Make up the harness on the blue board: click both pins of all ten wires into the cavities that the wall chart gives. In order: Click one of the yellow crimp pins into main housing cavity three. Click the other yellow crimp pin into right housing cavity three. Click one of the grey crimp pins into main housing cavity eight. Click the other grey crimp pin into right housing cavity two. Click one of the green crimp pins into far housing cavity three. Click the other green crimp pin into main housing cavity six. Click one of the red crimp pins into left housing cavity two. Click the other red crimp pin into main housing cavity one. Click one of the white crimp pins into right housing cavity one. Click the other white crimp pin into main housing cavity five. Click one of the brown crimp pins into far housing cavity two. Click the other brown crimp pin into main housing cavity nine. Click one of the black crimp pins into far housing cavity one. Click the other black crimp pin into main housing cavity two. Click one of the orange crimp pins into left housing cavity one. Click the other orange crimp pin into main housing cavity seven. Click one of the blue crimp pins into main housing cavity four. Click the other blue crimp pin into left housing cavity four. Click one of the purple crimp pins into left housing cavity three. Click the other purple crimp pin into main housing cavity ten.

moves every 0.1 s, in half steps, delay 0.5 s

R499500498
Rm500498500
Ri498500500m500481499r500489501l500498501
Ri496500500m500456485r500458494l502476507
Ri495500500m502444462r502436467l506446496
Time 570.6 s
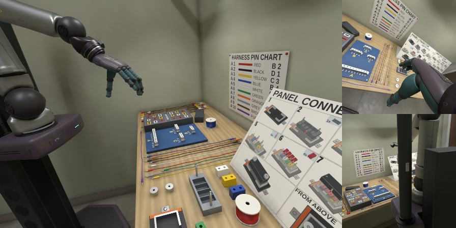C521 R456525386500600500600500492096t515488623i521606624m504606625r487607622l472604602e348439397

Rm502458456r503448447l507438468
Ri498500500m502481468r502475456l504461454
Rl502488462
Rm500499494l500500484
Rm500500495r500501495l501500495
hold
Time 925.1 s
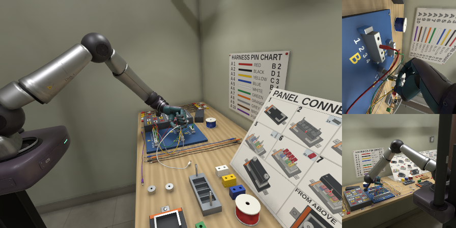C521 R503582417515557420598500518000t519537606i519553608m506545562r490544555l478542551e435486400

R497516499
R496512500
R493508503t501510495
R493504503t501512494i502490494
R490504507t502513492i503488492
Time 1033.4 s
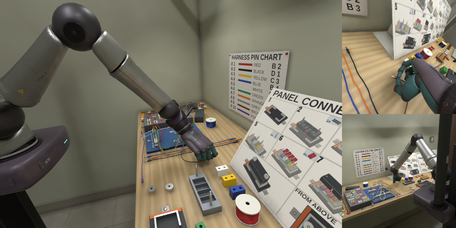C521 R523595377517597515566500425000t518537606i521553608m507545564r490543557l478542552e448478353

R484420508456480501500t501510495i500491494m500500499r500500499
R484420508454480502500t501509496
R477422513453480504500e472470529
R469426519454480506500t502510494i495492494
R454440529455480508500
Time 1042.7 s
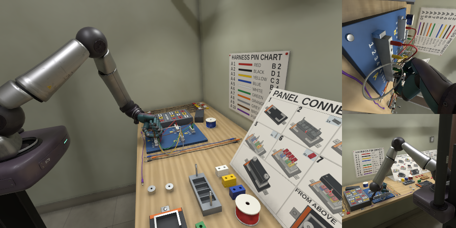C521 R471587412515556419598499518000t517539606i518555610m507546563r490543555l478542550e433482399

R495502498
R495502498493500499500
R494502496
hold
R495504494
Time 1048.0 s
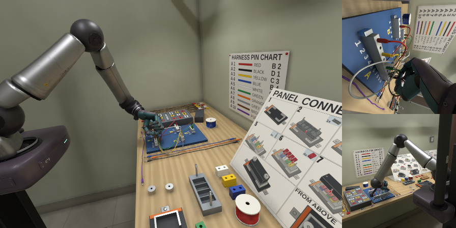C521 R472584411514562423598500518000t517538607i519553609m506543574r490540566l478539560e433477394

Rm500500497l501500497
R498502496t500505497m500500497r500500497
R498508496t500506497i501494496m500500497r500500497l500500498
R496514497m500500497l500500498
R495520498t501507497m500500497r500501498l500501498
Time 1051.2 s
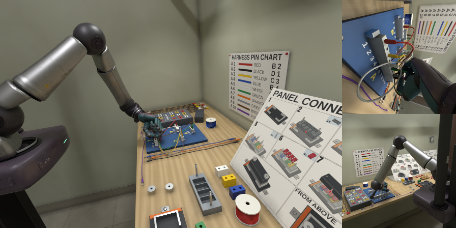C521 R472587411514562423598499518000t513541603i519552608m506544565r490542558l478541553e434479395

R497498499t504489504i499510501m500500502
Rt502493501i499504500m500500502r500500502l501500502
Rt500499499m500500505r500500502
Ri500499500r500500502
R496496502t499502499m500500502r500500502l500500502
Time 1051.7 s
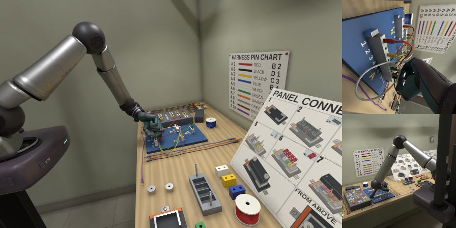C521 R472586411514562423598500518000t515541604i519554607m507545568r490542560l478540554e434478395

R497492508i500499500m500500501
R495484518r500499501
R494472525l501499501
R492444530e485476492
R491418528501498502500t499494500i499506500e479458479
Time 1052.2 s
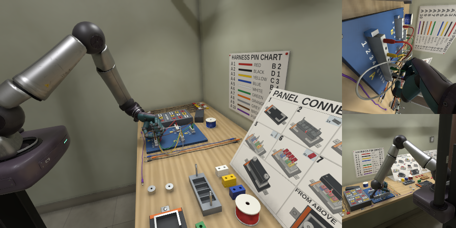C521 R472586411514562423598500518007t518531607i518563608m507544573r490541564l479540558e433478395

R494416510505490511500t499483503i498518501
R496432486508480521500t497481511i497522513
R497456466511472528500t497480513i498517512
R496470455513468532500
R496482449514468533500t497494504i500504502
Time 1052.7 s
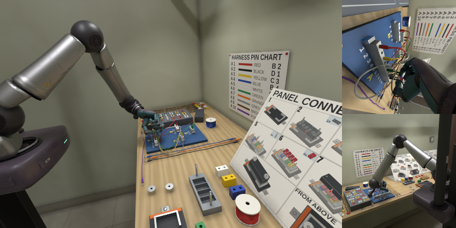C521 R471582415514562423598500518005t518533606i518562608m507544574r490540566l479539560e432476395

R495490447514468533500t500498501
R495498447513468532500
R495502447513468532500t502499500
R495504447513466532500
R496506449513466532500e482478416
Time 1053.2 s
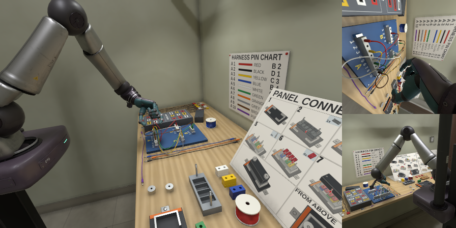C521 R470569414515568428594512532041t514509619i515585620m507544575r490540566l479539560e427463381

R496506449513466532500e487484416
R497508451513466532500
R497508451513468532500
R495510452515468531500
R496512453515466531500
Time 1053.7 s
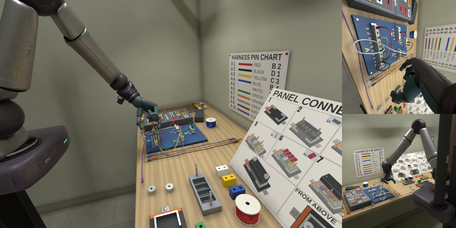C521 R470569403514577438579529554044t515506620i515588621m507544575r490540566l479539560e423453363

R496514455515466531500
R498518459516466530500
R497522461516466530500
R496526464517466532500
R498528468517466532500
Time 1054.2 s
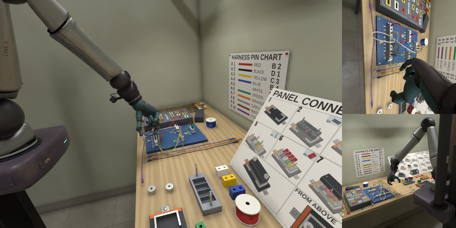C521 R469571394509585448556539573045t515506620i515588621m507544575r490540566l479539560e421452346

R498530472519468531500
R497532475519468531500
R497534479521468530500
R496538482521470530500
R496544482520472528500e532612445
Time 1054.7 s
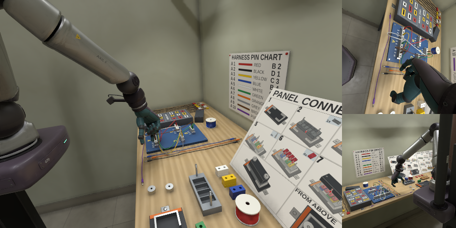C521 R468575387503590457530540587045t515506620i515588621m507544575r490540566l479539560e427461324

R496548482518476525500
R498536486512482516500
hold
hold
R497502499
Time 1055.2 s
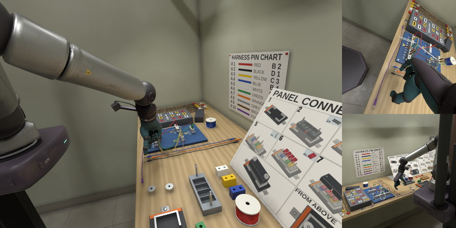C521 R467583381489595470498530596045t515506620i515588621m507544575r490540566l479539560e435483306

hold
hold
R500514500
R499528498500498500500
R499536498
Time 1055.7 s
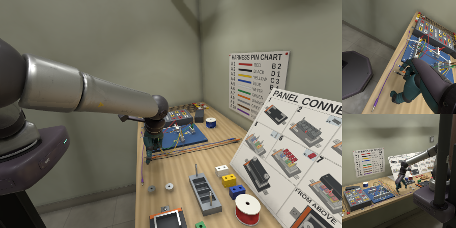C521 R467589379481595477484520597045t515506620i515588621m507544575r490540566l479539560e439496300

R499532498500494500500t500501499i500499499
R502522495500488500500
R505514491500480500500t500503496i500496495
R506512488502474499500t500504499i500496500m500500499l500500499
R507514488502470499500t501508499i501491500m500500497r500500498l500500498
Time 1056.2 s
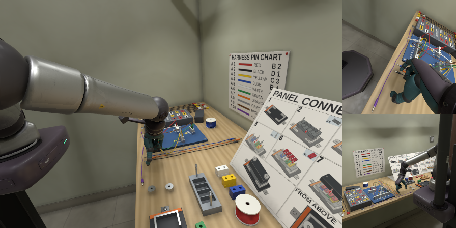C521 R467592379481595476484521596045t515506620i515588621m507544575r490540566l479539560e440497300

R508514489505470502500t501509499i501492500r500500497l500500497
R505522487508472503500t501508498i501491499m500500497r500500497
R503524488512480506500t500505498m500500497r500500497l500501498
R498524492512488506500t500504499i500496500m500500497l500501498
R497524495512496506500t500503499i500496500m500500497r500501498e500546487
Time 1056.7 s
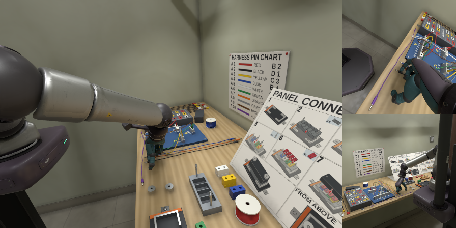C521 R468596378483595475474520595040t515509617i515584617m507544574r490540566l479539560e442502301

R496524497510498506500t500503498i500496499m500500497r500501498l500501498
R496522497510500506500t500503498i500496500r500501498
R496522497509500505500t500504497i500496499r500501498
R496520500509500505500t500505497i501496498
R495520503506500504500t500506497i501495497
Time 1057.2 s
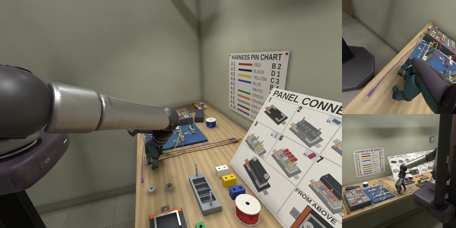C521 R469598378485597480458513590026t516519616i516576616m507544570r490540562l479539556e443508301

R494516507t500512492i502489491
R493514508t501516492i502486492l501500499
R494510510m500500499
R494504510t501507498i501496499m500501498r500501498l500501498
R495500509t501506499i501496499
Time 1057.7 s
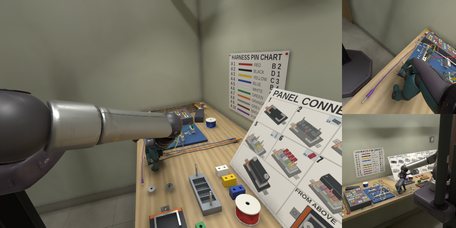C521 R468600378481598488457503590021t517521612i516572612m507544567r490541559l478541554e443515298

R495500509i501495499
R495500509t500509497i501492497
R495500509t500511496i501490496
R495502509t501512494i502489495m500500499
R494502510t501513493i503487494
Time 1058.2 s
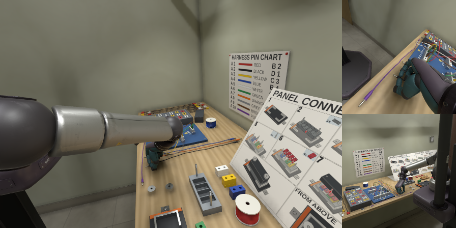C521 R468602380480597490457500590000t518537602i519557603m507544566r490542558l479541553e443517298

R494504510t501514493i503486493r500501499
R495504509t501515492i503486492m500500499l500500499
hold
hold
hold
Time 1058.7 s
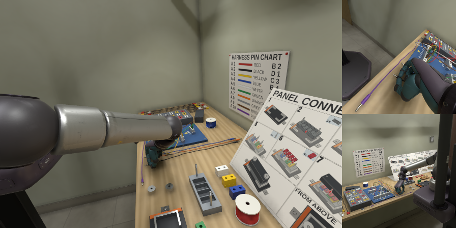C521 R467602381480597490457500590000t519539604i519556605m507545564r490542557l478542552e444517299

R496506502
hold
hold
R496498502
R496490502
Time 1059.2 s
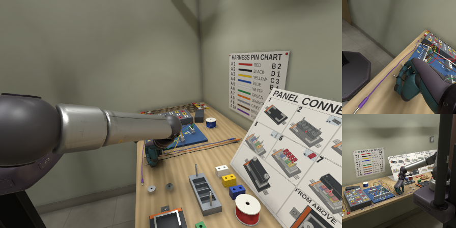C521 R467602382480597491457500590000t519539604i519556606m507545563r490543556l478542551e444517299

R496482502
R496474502t501512493r499500499
R498468501t500507496i502490493m500501499
R498466501t500503498i502494495l500501499
R500474500m500500499
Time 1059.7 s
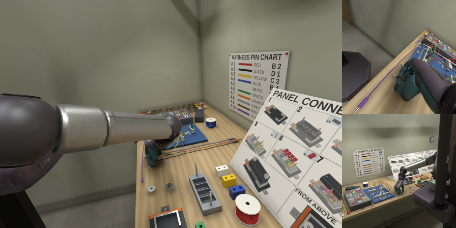C521 R467601382480597491457500590000t518539604i519556606m507545563r490543556l478542551e444517299

hold
Rl501500500
hold
hold
hold
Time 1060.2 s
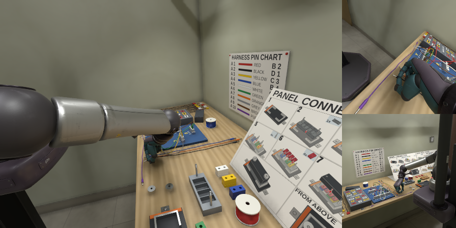C521 R467597383480597490457500590000t518539604i519556607m507546562r490543556l478542551e443513299

hold
R507470472492508493500
R515440444484516485500e460436472
R523412427479524479500t500505498i500493496m500500501e440400467
R526400428475528476500t500506498e433388476
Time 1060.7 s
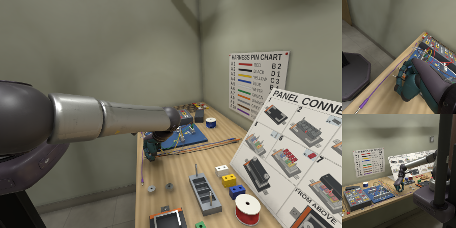C521 R467595383480597490457500590000t518539604i520556606m507545562r489543555l478542550e443512299

R528394438474532473500t501508497i501491495e431380491
R528388447474532473500t501510495i502489493
R529386453474534473500t501512494i502488492
R527382454476534472500t502514492i502486490
R513382452476534474500t502515491i502485489
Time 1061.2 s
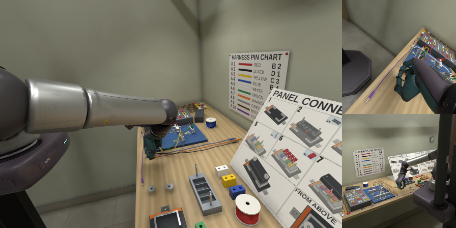C521 R469590377484598486462507592000t518539604i520556606m507545562r489543555l478542550e438504295

R496384455478534473500e397392526
R481398478480536472500e400398541
R477418511480536472500e416402562
R500448555480536472500e462416593
R530472592482536471500e509432617
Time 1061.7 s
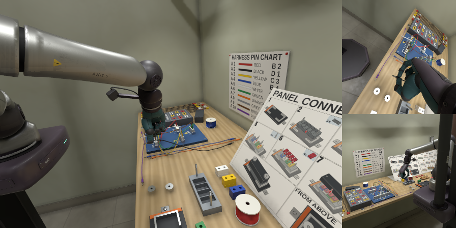C521 R475567364498596471487529595000t518539605i521555606m507545563r489543555l478542550e423479296

R554488614484536470500t502513492i503486490e544452630
R565492622485536467500t501511494i502488492e558468632
R565492624485536467500t502513493i503487491e565486628
R566492626486536467500t502514492i503485489e571502626
R567492628488534466500t502515491e576518623
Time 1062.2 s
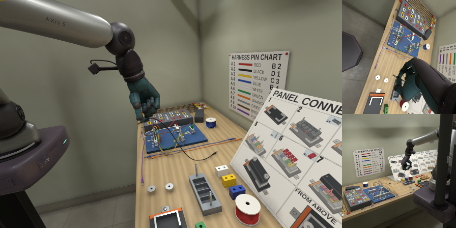C521 R475545361507589455521543588000t518539605i519555606m507545563r489543555l478542550e405457306

R569494627488534466500e577530625
R569494627488534466500e576542628
R568496625488534466500e572554634
R566500626488534466500e568566638
R565508624487532464500e560578644
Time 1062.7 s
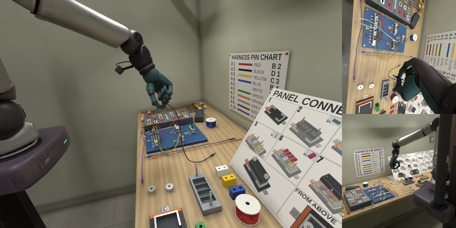C521 R488543384512581442552545573000t518539605i519556607m507545563r489543555l478542550e417451332

R563534614489532463500e553592645
R558564599489530463500
R550596578490530465500
R542616560490528465500
R530632541490528465500
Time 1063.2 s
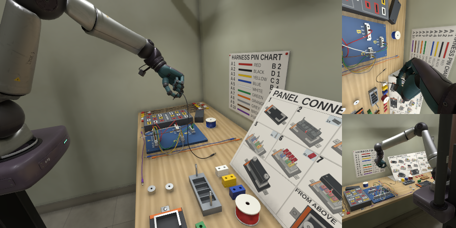C521 R502541410514573433577535553000t518539605i519556607m507545563r489543555l478542550e432460358

R522638527490526465500e511636599
R511632515491520471500e509628575
R505616506493512481500
R500586500t501513493i503486490
R498558496t501509496i502490493m500500499
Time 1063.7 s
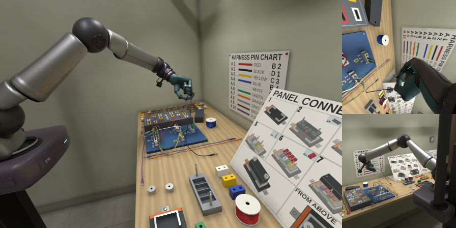C521 R514554431514564425593516532000t518539605i519556607m507545563r489543555l478542550e441481387

R498532496t501505498i502493495
Rt500505498
hold
hold
hold
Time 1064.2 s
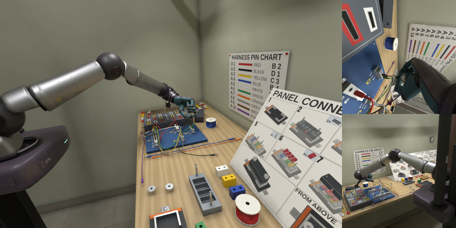C521 R517578435515558420598501519000t518539605i519556607m507545563r489543555l478542550e442504402

hold
R497508499
R496516497
R496520497
R497518499
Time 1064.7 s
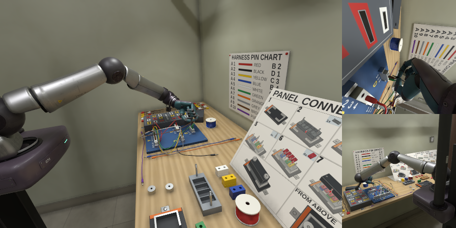C521 R517583435515557420598500519000t518539606i520555607m507545562r489543555l478542550e443506403

R497512499
R496508502
R495504503t501506497i500492494m500500501
Rt501505498i500493495
R495500503t502506497i501492495
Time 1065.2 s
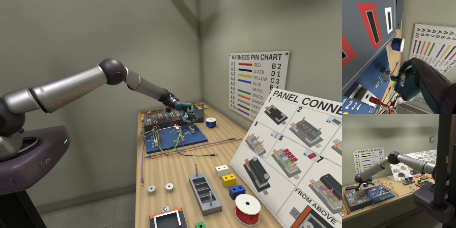C521 R517585435515557420598500519000t518539606i520555606m507545562r489543555l478542550e443508403

hold
Rt502509496i502491494
Rt502511495i502489493
Rt502512493i502488491
Rt503514492i503486490
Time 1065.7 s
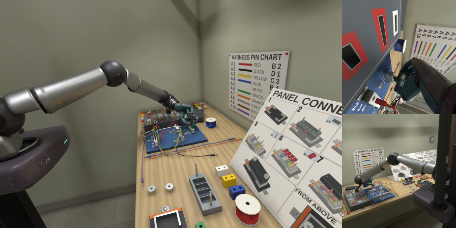C521 R516587435515557419598500519000t517538606i519555606m507545562r489543555l478542550e442509404

Rt503515491i503485488
R496500502
R494498507t504516490i504484488
R494498510
R493500512
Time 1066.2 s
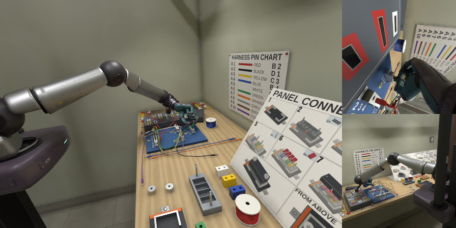C521 R516586435515557420598500519000t518539606i520555607m507545563r489543555l478542550e442509404

R492502511
R491502509502500499500
R492504506
R492504502
hold
